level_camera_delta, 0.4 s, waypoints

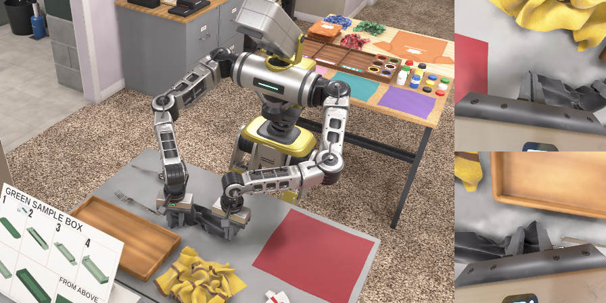R -118 1119 1103, 0 100 0, -99 0 12, 26. L 60 1084 1026, 0 100 1, -90 0 44, 2. Base. Camera 1952, 3 59 80, 100 -5 0

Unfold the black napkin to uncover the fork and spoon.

R501504500500500500490 L500501500500500500502 B500500500
